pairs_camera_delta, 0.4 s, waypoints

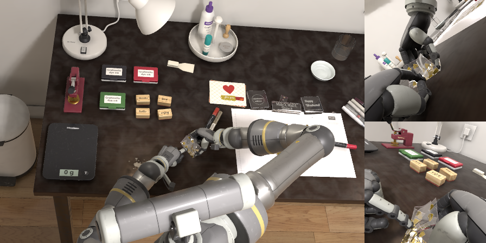R 36 91 1878, -53 63 56, -50 -77 40, 26, tips 17 12 104, 13 65 105, 5 37 61, -8 34 55, -18 33 49. L -25 138 1867, 9 27 96, -55 82 -17, 0, tips 27 -65 80, 24 -95 101, 5 -33 54, -8 -32 50, -18 -32 46. Camera 2360, 12 -56 -82

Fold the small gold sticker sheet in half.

R: position x=-6 y=+5 z=+1 rotation rx=+0.5 ry=+0.2 rz=+0.2 grip=-1 thumb thumb_x=-4 thumb_y=+1 thumb_z=+1 index index_x=+0 index_y=-1 index_z=+0 middle middle_x=+0 middle_y=+0 middle_z=-1 ring ring_x=+0 ring_y=+0 ring_z=+0 little little_x=+0 little_y=+0 little_z=+0 | L: position x=-7 y=+3 z=+0 rotation rx=-0.3 ry=-0.2 rz=+0.0 thumb thumb_x=+0 thumb_y=+0 thumb_z=+0 index index_x=+0 index_y=+6 index_z=+2 middle middle_x=-1 middle_y=+0 middle_z=+0 ring ring_x=+0 ring_y=+0 ring_z=+0 little little_x=+0 little_y=+1 little_z=+1
